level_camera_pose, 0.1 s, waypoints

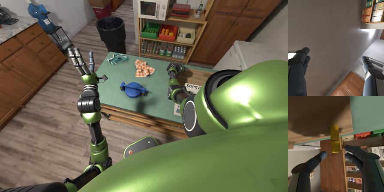R 419 734 774, 49 47 73, -83 0 56, 45, tips 0 -32 146, 12 30 147, -12 30 147. L -271 283 382, -6 -76 64, -8 65 76, 126, tips 0 75 145, 12 -74 147, -12 -74 147. Base. Camera 818, 0 87 50, 100 0 0
R605683444549547573417500556045t500500500i500500500m500500500 L432571346494424564492565576126t500500500i500500500m500500500 B500500500

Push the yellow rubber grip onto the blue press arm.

R605688444549547573417500556045 B501500500
